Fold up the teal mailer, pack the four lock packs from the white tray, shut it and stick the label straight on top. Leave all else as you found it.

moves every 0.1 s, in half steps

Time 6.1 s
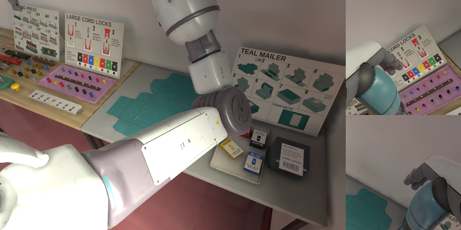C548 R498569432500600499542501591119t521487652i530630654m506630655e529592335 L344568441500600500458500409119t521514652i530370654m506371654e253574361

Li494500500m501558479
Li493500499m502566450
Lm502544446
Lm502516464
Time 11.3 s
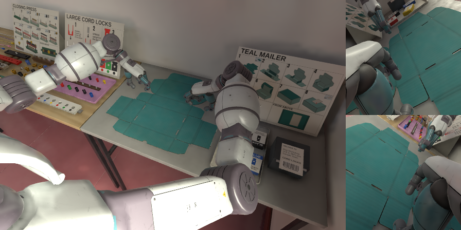C548 R525671418491599504409490541035t523520640i523596642m508554593e533624301 L453671455510599495409511541035t523480640i523404642m508446593e347625394

hold
hold
R509526496 L505526496
R515552494 L509552492
R512560493 L509560490
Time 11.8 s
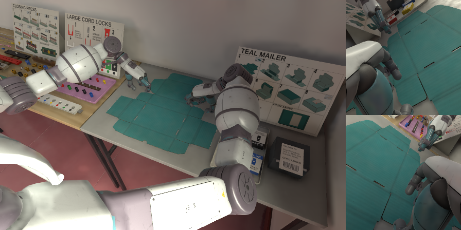C548 R526674418491599504409490541035t523520640i523596642m508554593e532625301 L454674454510599495409511541035t523480640i523404642m508446593e349626393

R504544498 L505542498
R500526500 L503528501
R497522499 L499524498
R498514501 L498520496t500501501
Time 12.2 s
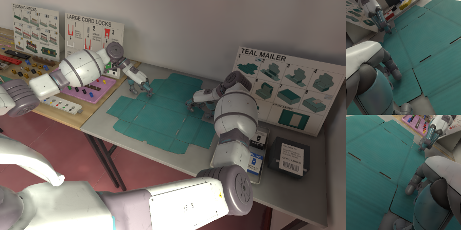C548 R527682417491599505409490541034t522520639i523596642m508554593e530626302 L455681454510599496409510541034t523479638i523404642m508446593e350627392

L499518498
R499512503 Lt502502502
Rt502499502 Lt502503503
Rt502498502
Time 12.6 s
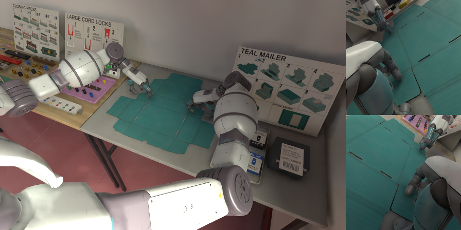C548 R527682417492600504409491541034t522521638i523596642m508554593e530626301 L455682454509600497409509541033t522478638i523404642m508446593e350628392

R493508505 L505512496t502504503
R487504506 L509506492
R480502509t503498502 L515504489t502504504
R478504510 L519506488t503502503
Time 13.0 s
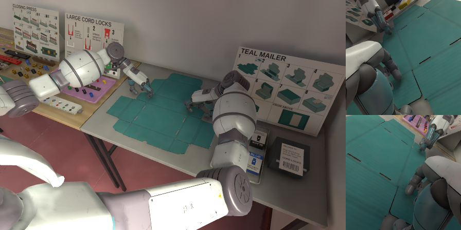C548 R525682418492600504409491541035t523519640i523596642m508554593e530627301 L456681453509600497409509541037t521482640i523404642m508446593e350628392

R479504511 L521508489
R482506510 L519510489t503498501
R486504508t501500501 L515510494t503498500
R492502506t500501501 L508506494t502497499
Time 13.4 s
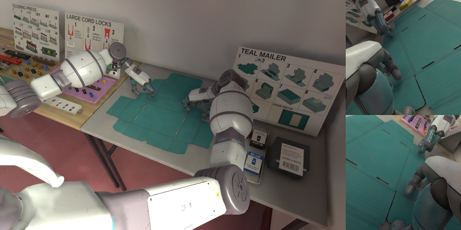C548 R522681419492600504409491541038t524517641i523596642m508554593e529627302 L459680452508600497409509541039t523484642i523404642m508446593e352628392

R493498505t500503500 L507504495t502496499
R495498502 L507500495t501495498
R495494502t499505498 L507496495t501494498
R495492502t498506498 L506494493t500493497
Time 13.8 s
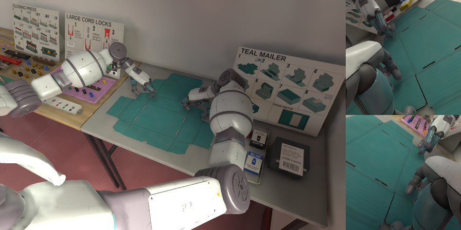C548 R522681419491600504409491541039t525516642i523596642m508554593e529628302 L459680451509600496409510541039t525484642i523404642m508446593e352628392

R493488503t498507497 L507490495
R493488503t497508497 L507490495t499493496
R491490504t498508496 L508490494t498493496
R489490505t498508496 L508490494t498492496
